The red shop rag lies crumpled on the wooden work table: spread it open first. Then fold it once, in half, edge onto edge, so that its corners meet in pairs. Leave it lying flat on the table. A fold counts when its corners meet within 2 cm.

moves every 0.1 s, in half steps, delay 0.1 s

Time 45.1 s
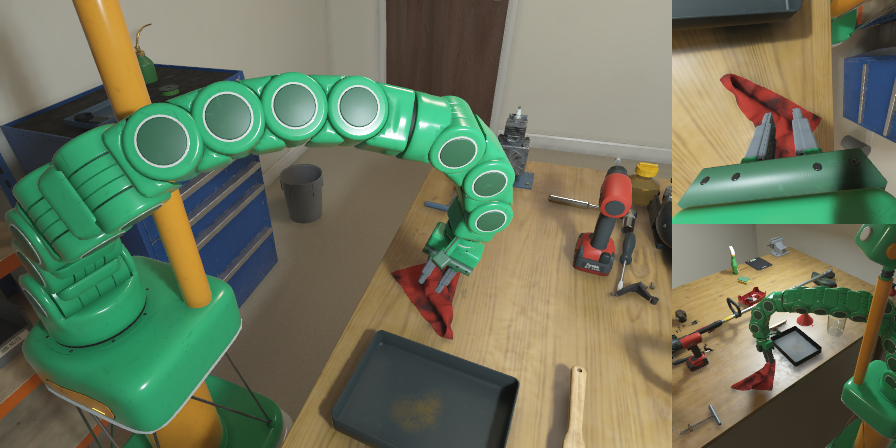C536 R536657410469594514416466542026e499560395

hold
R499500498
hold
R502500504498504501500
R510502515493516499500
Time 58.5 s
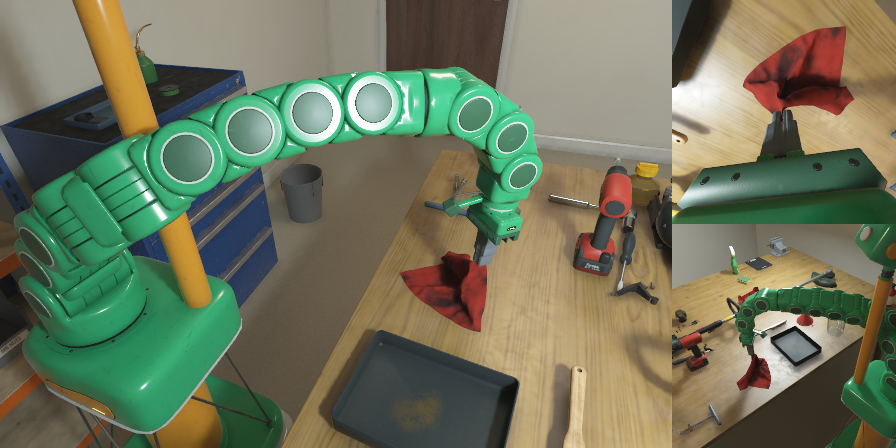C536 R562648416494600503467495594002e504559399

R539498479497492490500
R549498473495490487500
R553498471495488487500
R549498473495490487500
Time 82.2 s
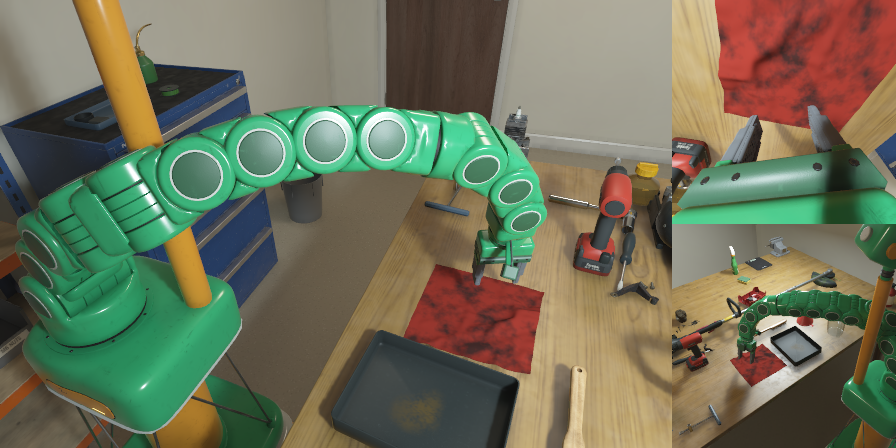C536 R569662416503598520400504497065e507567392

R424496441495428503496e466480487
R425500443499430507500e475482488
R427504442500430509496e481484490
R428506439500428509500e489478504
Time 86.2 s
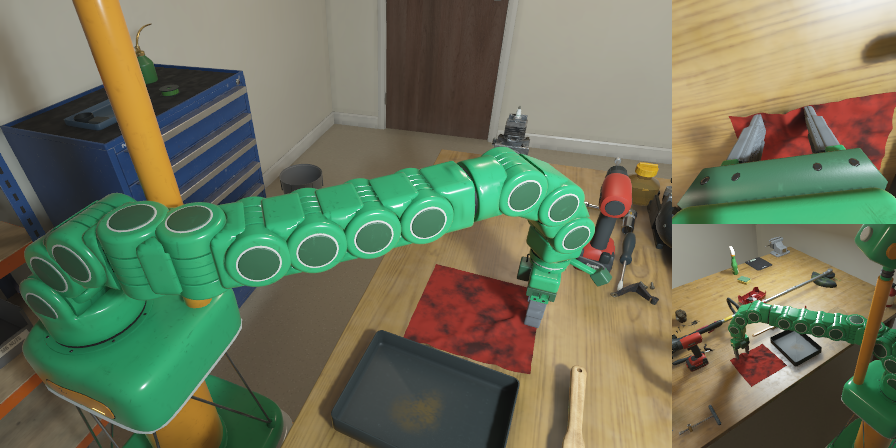C536 R588674403500600500456500410056e523595389

R501508502
hold
hold
hold
R502502504500500500506
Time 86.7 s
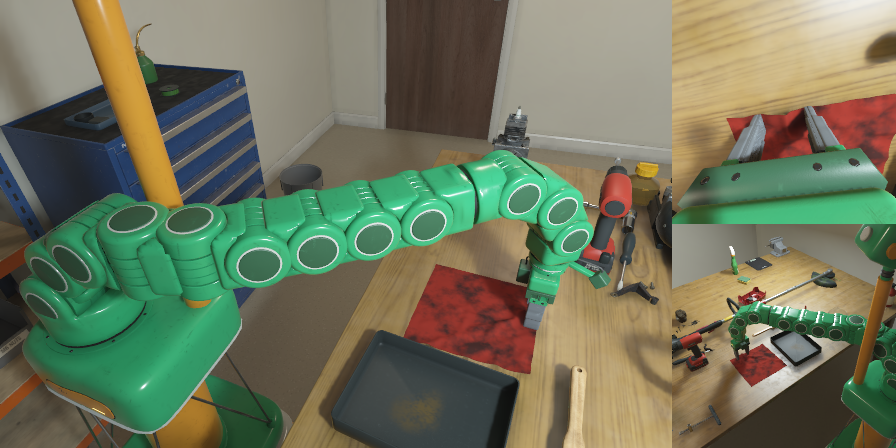C536 R588675403500600500456500410056e523597389

R501502506500500500513
R502502508
R504502507
hold
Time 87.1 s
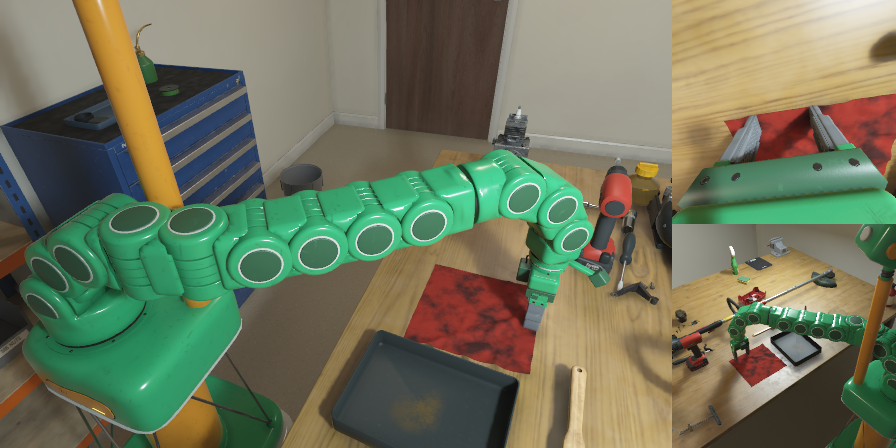C536 R588675404500600500456500410069e523597390

R499498503
R497478499
R496456493500500500496
R484448479e484442479
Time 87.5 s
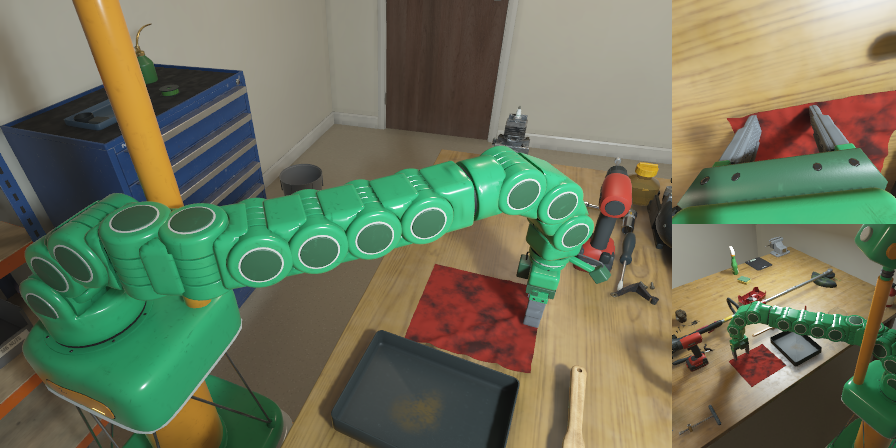C536 R588672404500600500456500410069e523596390

R468458467500500500496
R456472453
R450484445500500500496
R446490443e458438468
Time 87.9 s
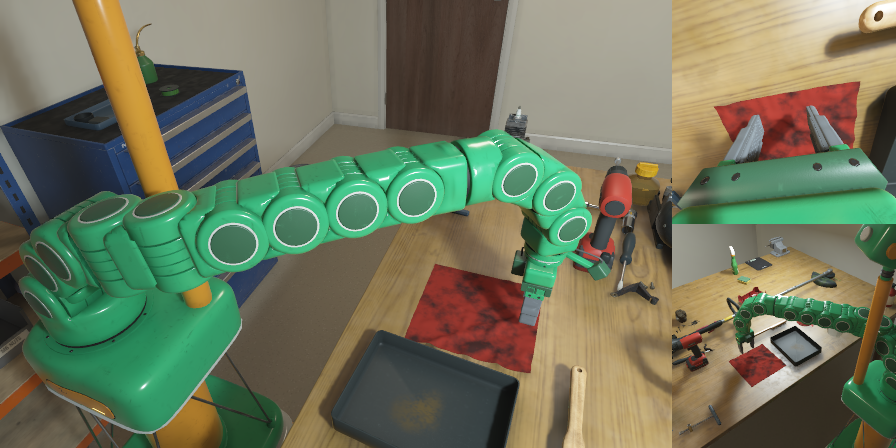C536 R582665398500600499456500410062e517583385

R444492439501502502496e457442476
R444490439e457448480
R454492450500500500496
R464496463
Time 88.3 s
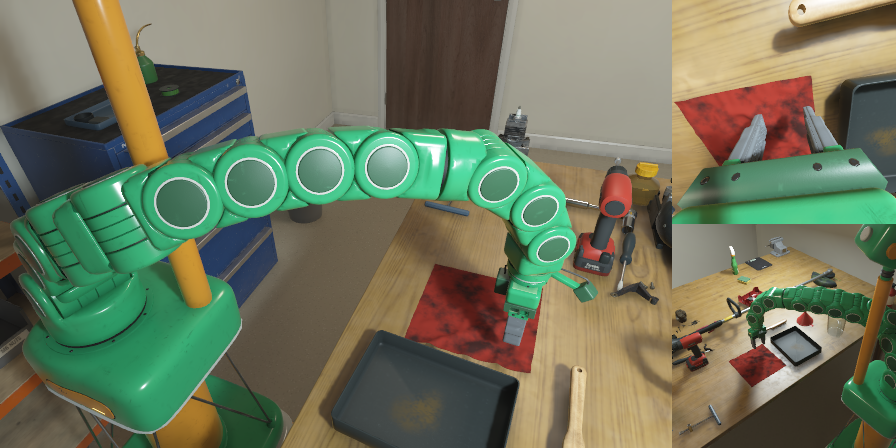C536 R569663383500600500455500410050e508570379

R482496480500500500496
R494498494
R499498503501500502496
hold
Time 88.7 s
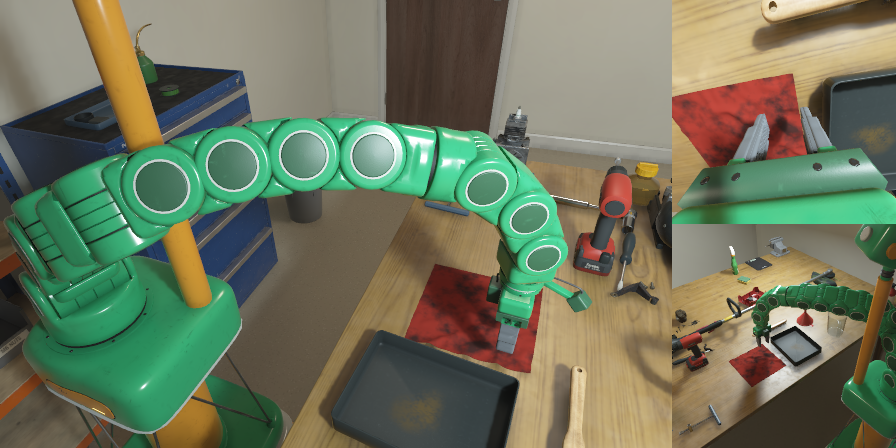C536 R565662379500600500456500410042e504567377

R501500502500500500496
hold
R500500500500500500496
hold
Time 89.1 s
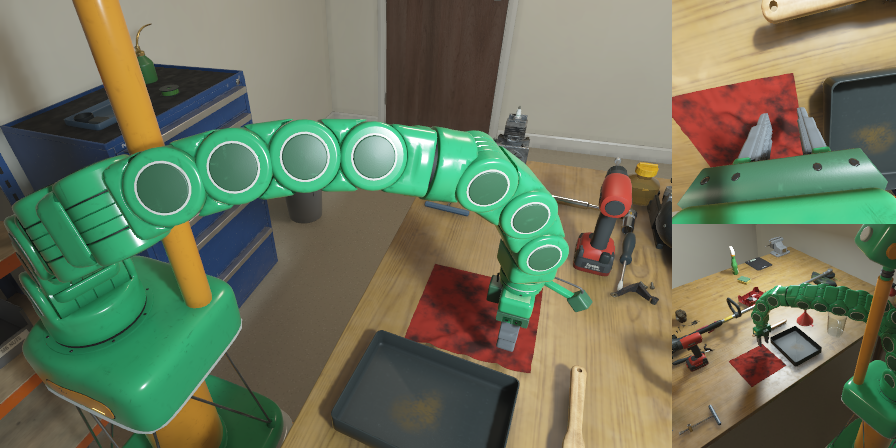C536 R565662379500600500456500410038e504567377

R500500500500500500496
hold
R498506501500498500497
R496522497
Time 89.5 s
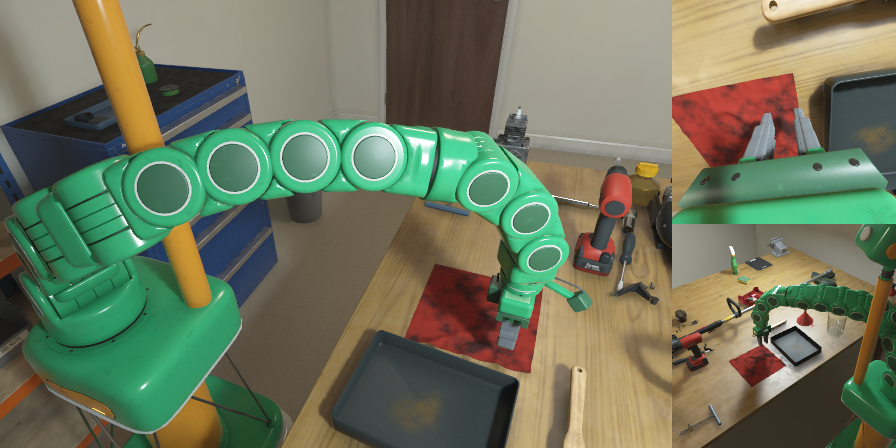C536 R565663379500600500456500410030e504567377

R493536495500496500500
R492542493
R493538495500496500500e503518501
R497528495
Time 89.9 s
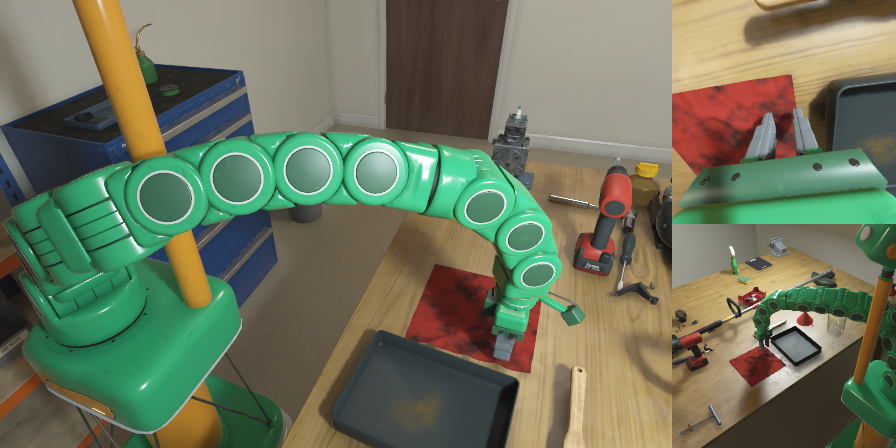C536 R564671378499600500458500409027e504571376

R499518498
R499516498
R499512498
hold
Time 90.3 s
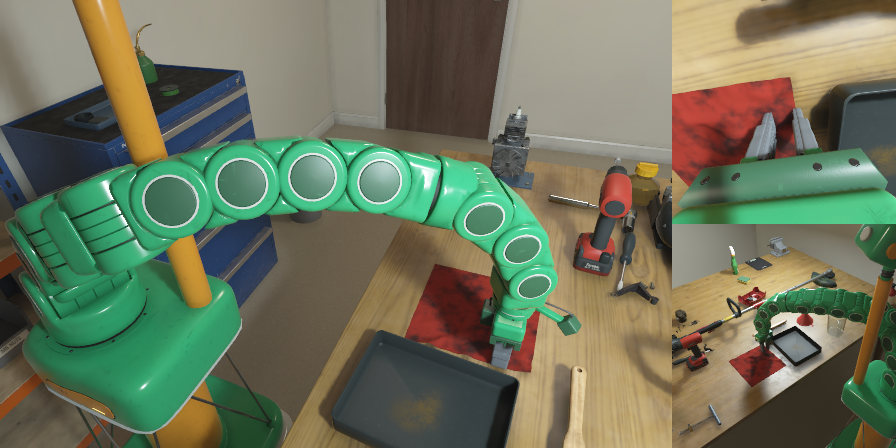C536 R564675378500600500459500409027e505574376

R498502501
hold
R500502500500500500497
R500502500500500500509
hold
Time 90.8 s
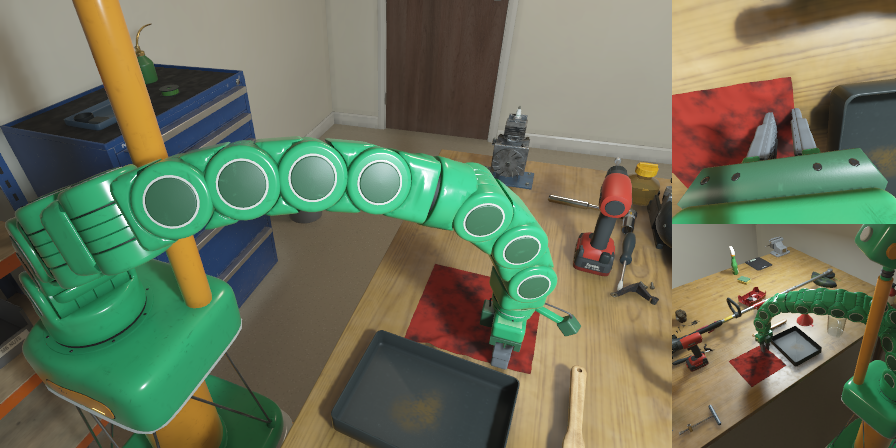C536 R564675378500600500459500409024e505574376

R498504501
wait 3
R499504503500500500496
R501504506
R502504508500500500496
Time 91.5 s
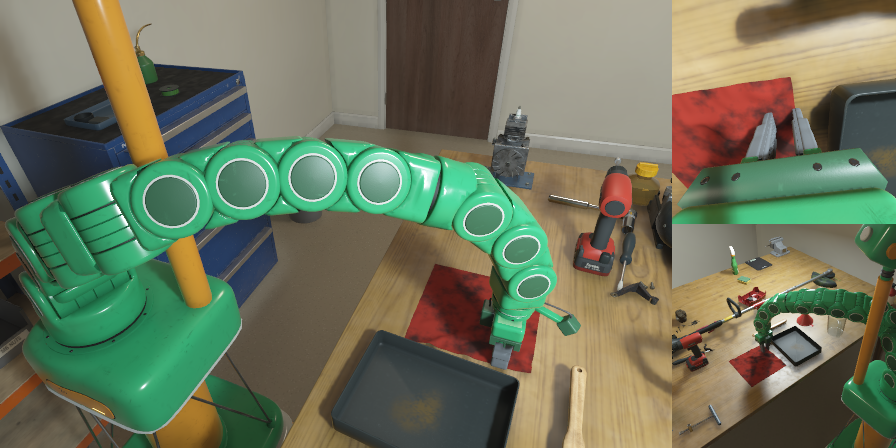C536 R564675378500600500459500409026e505574376

R502504508500500500496
R502504508501500502496
R502504508501500502496
R501504506502500499496
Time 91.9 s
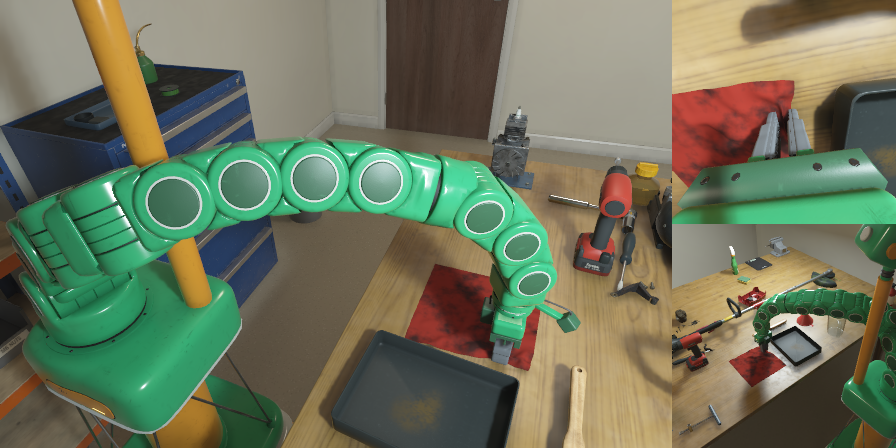C536 R564675379500600499459499409016e506575377

R502504504502500499496
R501504502500500500497
R501504502500500500497
hold
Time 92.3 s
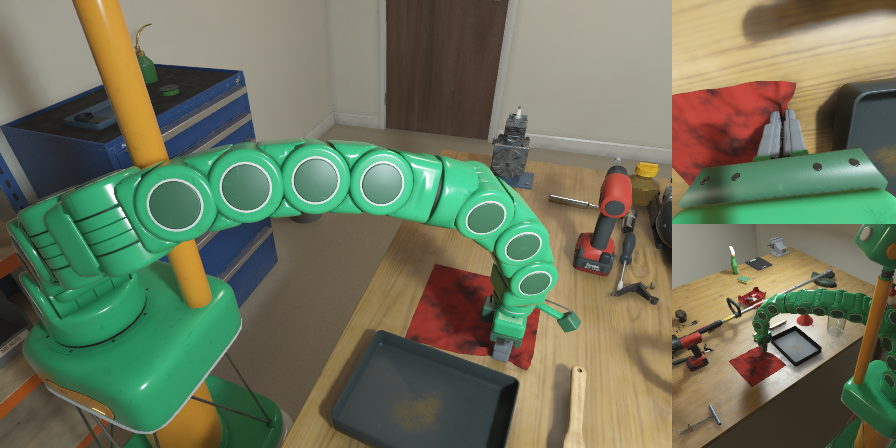C536 R564675380500600500459499409008e506575377

R499504503500500500497
hold
R501504502
hold
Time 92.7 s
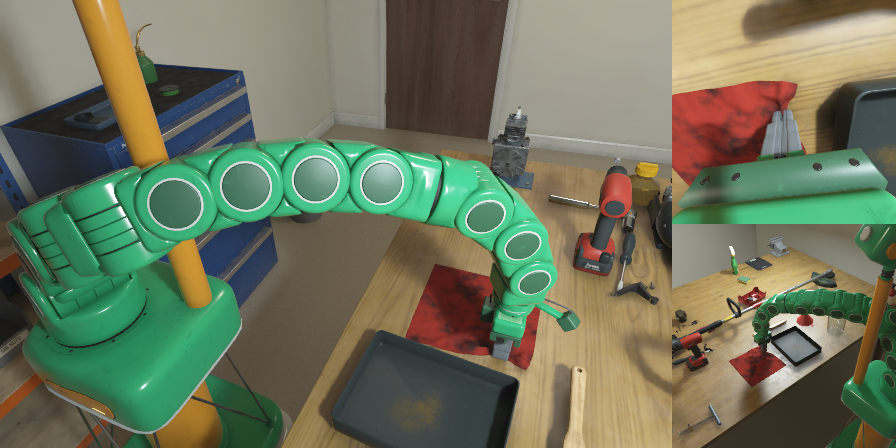C536 R564675380500600499459499409002e506575377

hold
R509482516502500499505
R517460532
R530450550
R536452562e520494528
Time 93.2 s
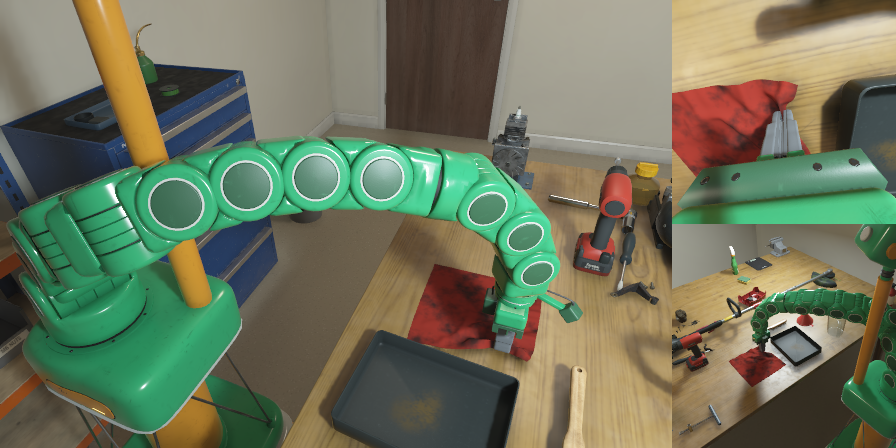C536 R566671383500600500459500409002e506574378

R541464575502500499500e527506533
R544478581504500498500e532522533
R545494582505500497500e533536535
R546508580504500495500e532546537
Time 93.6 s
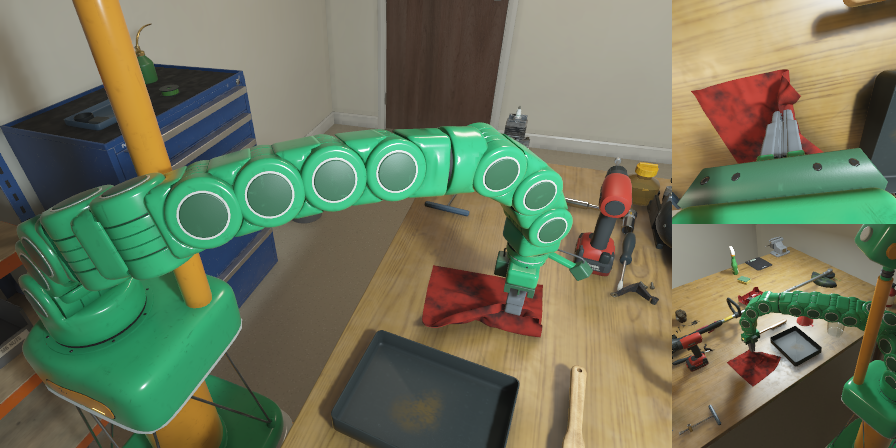C536 R575663399500600501459501409002e512575385

R538524570504500495500e526550536
R535532560503500494500e521548534
R527538545503500494500
R518536533
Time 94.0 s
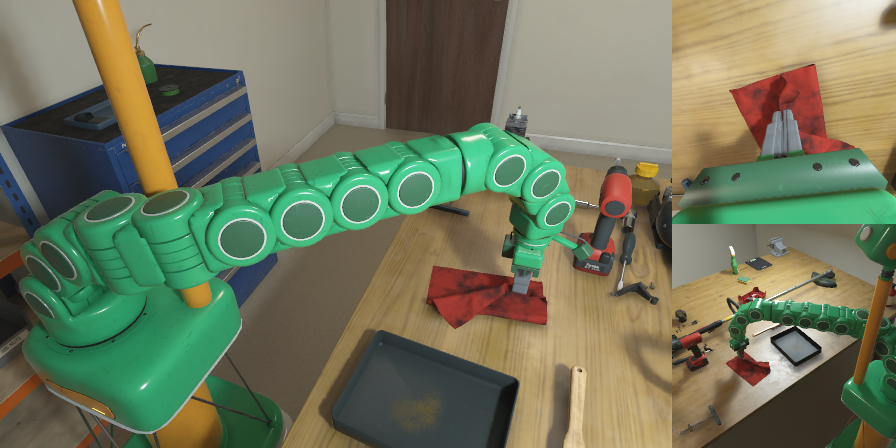C536 R583666413503600504459504409002e518586393

R510524518501500497500
R503506505501500497500
hold
hold
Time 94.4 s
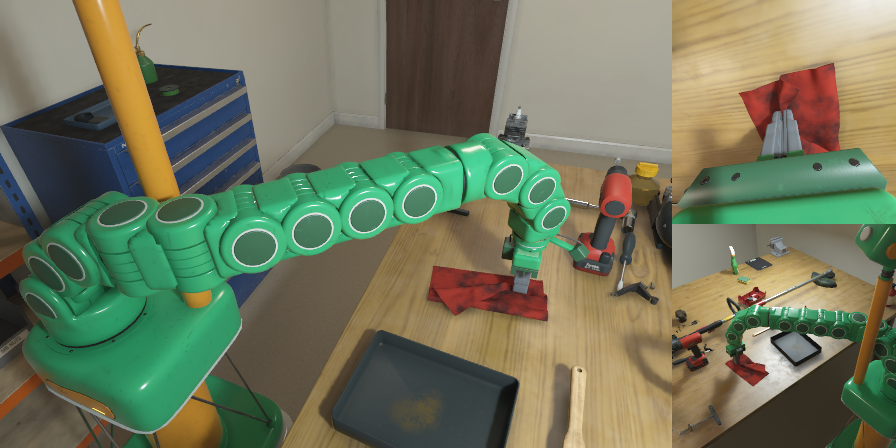C536 R586672419506600505459507409002e519591396

R505500509502496499500
R510500518504492498500
R510500522504490498500
R512500521503492496500
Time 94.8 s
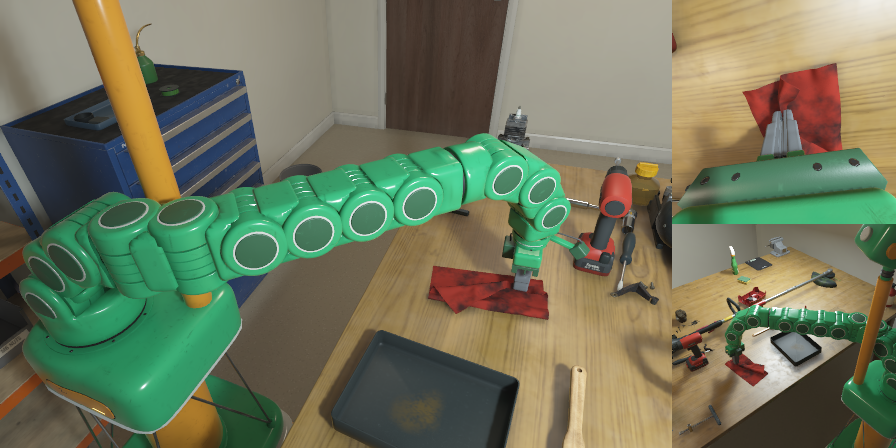C536 R587672421506600506462508408002e520593396

R508500514
R500500504502498499500
R500500500
hold
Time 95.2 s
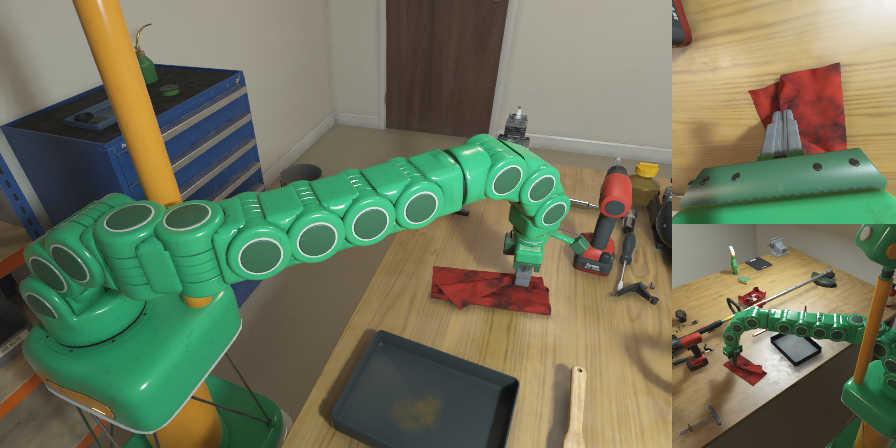C536 R589672424507599508465510407002e520595397

hold
hold
R502498508500500500510
R503498514502498499500
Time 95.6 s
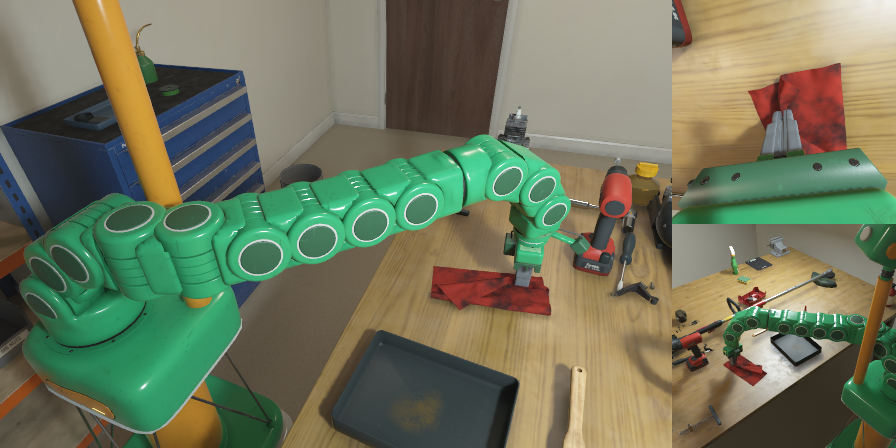C536 R589672424507599508466510407003e520595397

R501500515503496496500
R501498511504496495506
R503496510504496495500
R503494514504496495500
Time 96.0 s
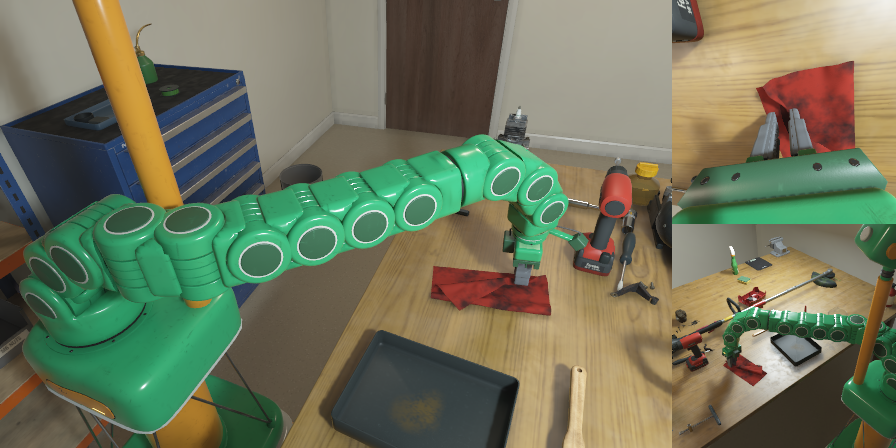C536 R590672427510599510468513406018e520596398

R504488516
R502478512500500500507
R496458500e496468500
R485440485e487450484
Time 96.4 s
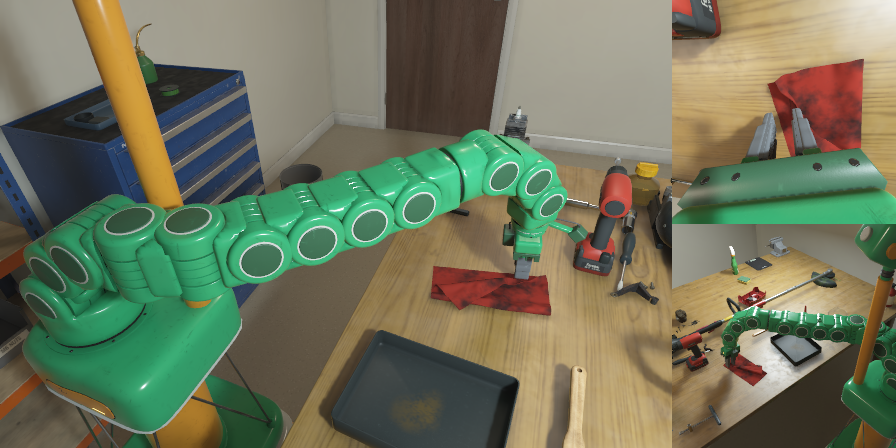C536 R590669429511599512470515406025e520595399

R463446466498496505500e475448466
R440462449497494511500e468452454
R424472441496492514500e460458449
R420480441496492514500e456466449
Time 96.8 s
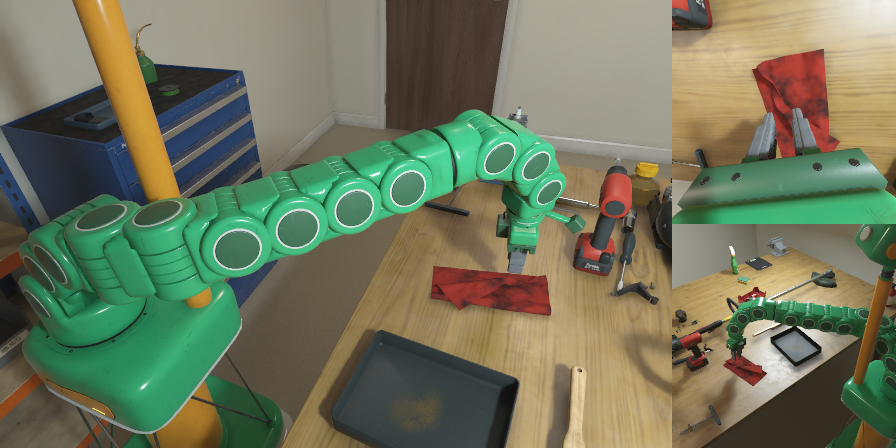C536 R580658421506599510472512405025e514584392

R417488440496490514500e455474452
R420498446497490515500e457484455
R437502459500494512500
R458502473499496507500
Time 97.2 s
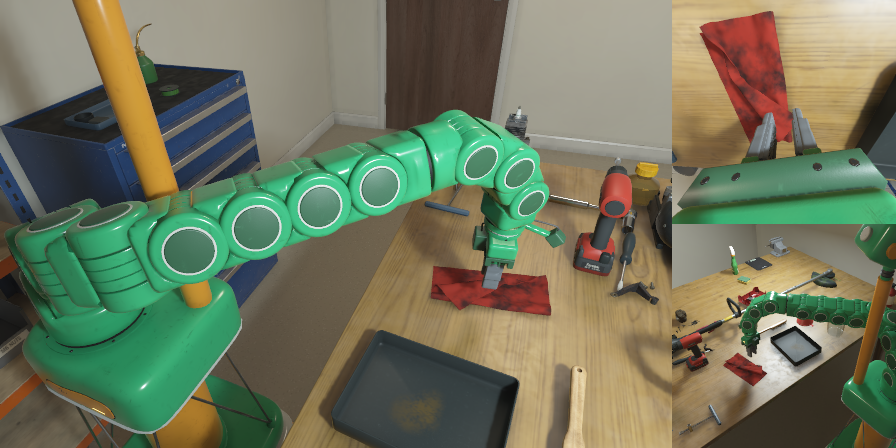C536 R563656409497600508477507403025e504578382

R466504480497496506500e484492491
R467506482497496506500e486476503
R467506482499496507500e484464513
R469504481498496505500e486458519
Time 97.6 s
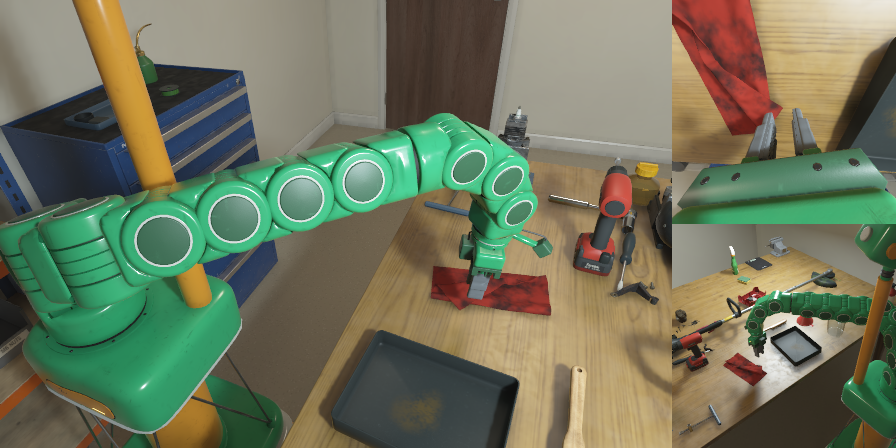C536 R555658404492600506480504402025e499575379

R468506479498496505500e483460527
R469504481e485466527
R482502487499500503500e493482515
Re499494507
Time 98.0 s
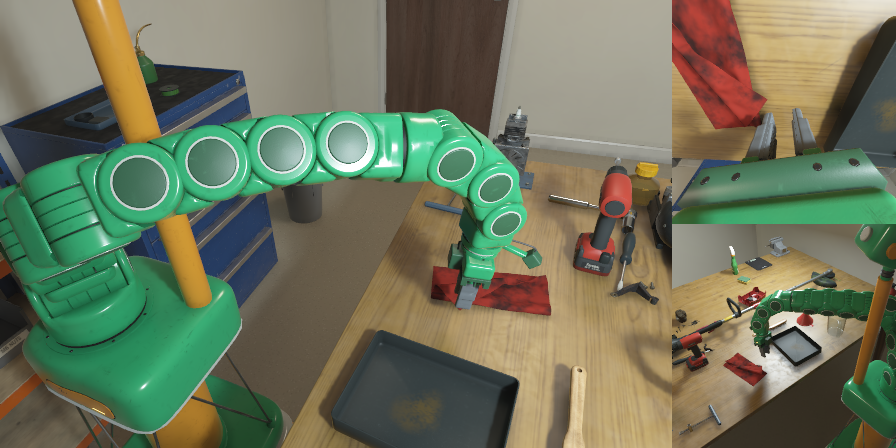C536 R549659400490599505482503402025e495567384

hold
hold
R504514516499502498500e507500521
R510528531501502497496e514500542
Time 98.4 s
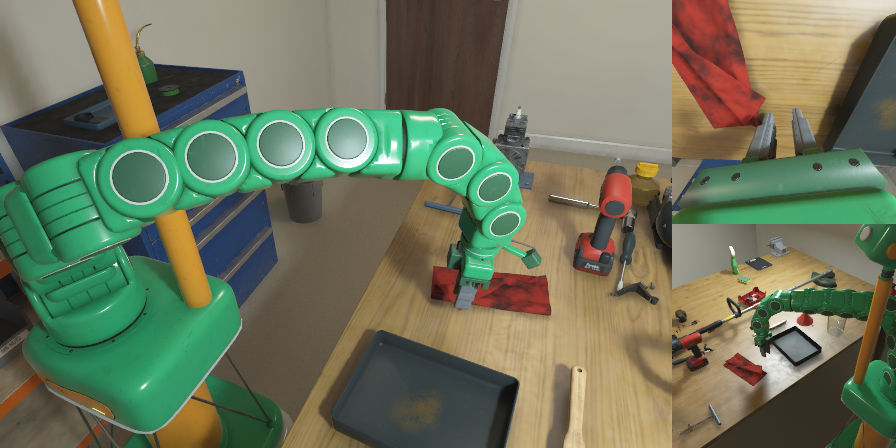C536 R549659400489599505482503402025e495566385

R513536541500504496500e518500554
R516540541501506493500e516500558
R510544531501504490500e508500553
R505540518502500487500e498502542
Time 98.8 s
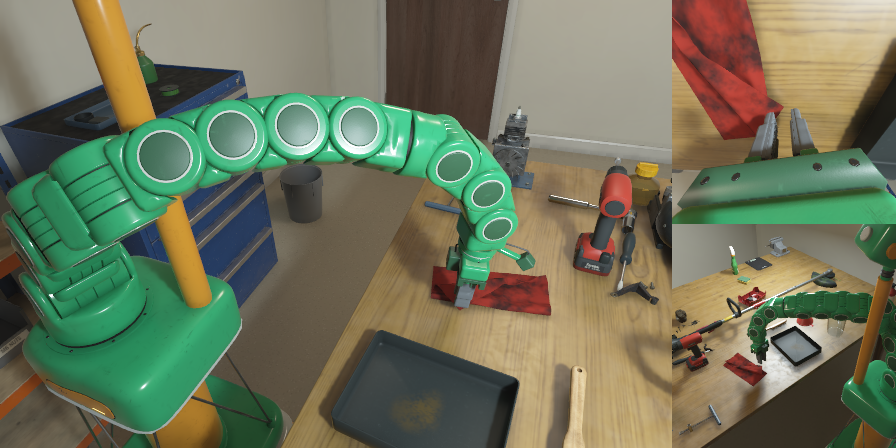C536 R552668409493600507479505402021e499567395

R502528508501500490500e494502526
R499520503501500493500e494504515
R503514501
R499514498498500496500
